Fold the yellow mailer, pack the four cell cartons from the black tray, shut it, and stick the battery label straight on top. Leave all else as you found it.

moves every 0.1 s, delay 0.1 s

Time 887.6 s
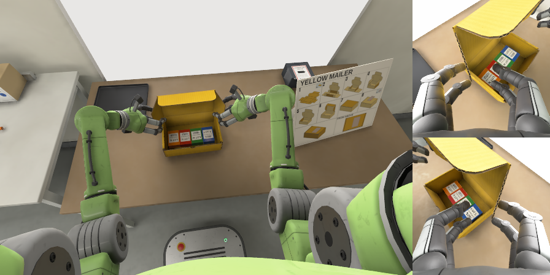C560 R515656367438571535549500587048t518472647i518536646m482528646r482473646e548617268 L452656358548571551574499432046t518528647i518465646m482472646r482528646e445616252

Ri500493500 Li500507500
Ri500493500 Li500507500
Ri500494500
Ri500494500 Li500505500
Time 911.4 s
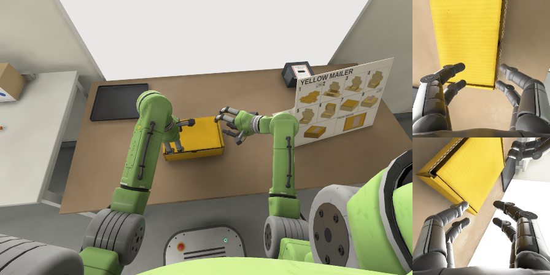C560 R516663359434560545446420527044t518470647i518530646m482530647r482470647e548631255 L468663344513597522513521403060t518539646i518463646m482463646r482537646e451617254

L474483515514503489500t500498501i500500501m500500501r500500501
L475489512516503492500
L476495508518503496500t500497500i500502500m500502500r500498500
L476497505519503498500t500496499i500506499m500506499r500494499
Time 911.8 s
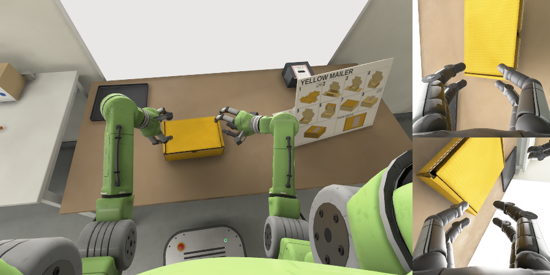C560 R516663359434560545446420527044t518470647i518530646m482530647r482470647e548631255 L459657350527588539513536408057t518537647i518464647m482463647r482536647e448620251

L476497505519503498500t500488497i500517496m500517496r500483496
L476498506519503498500t500499500i500502500m500502500r500499500
L475499506519503499500t500491499i500512498m500512498r500488498
L476500506519504499500t500501502i500496502m500496502r500504502
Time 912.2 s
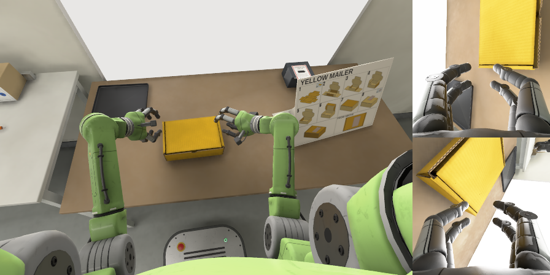C560 R516663360434560545446420527044t518470647i518530646m482530647r482470647e548631255 L449656353532574559511560420038t518529645i518474645m482474645r482526645e448625243

L476499506518504498500t500500501i500498501m500499501r500501501
L476498507519503498500t500502501
L475499507519502499500i500500501
L473500503518501501500t500495499i500507499m500506499r500494499
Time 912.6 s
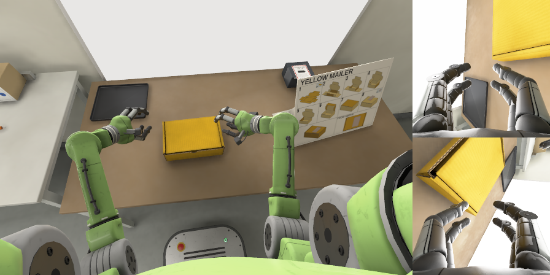C560 R516663359434560545446420527044t518470647i518530646m482530647r482470647e548631255 L439655357537555575509578438040t518528647i518472646m482473646r482527646e448629240

L472500499517500503500t500498500i500502500m500502500r500498500
L471500496517499504500t500495499i500507498m500507499r500493499
L471500496517498504500t500488497i500516495m500516495r500484495
L470501495517498504500t500498500i500502500m500502500r500498500
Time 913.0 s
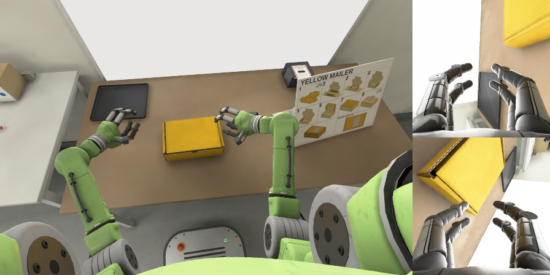C560 R517663359434560545446420527044t518470647i518530646m482530647r482470647e548631255 L427654358537535586505592460032t518525646i518476646m482476646r482524646e448633240

L469501495517498505500t500494499i500508498m500508498r500492498
L469501495516499505500t500504502i500493503m500493503r500507503
L472501496515499504500
L482501497510499502500
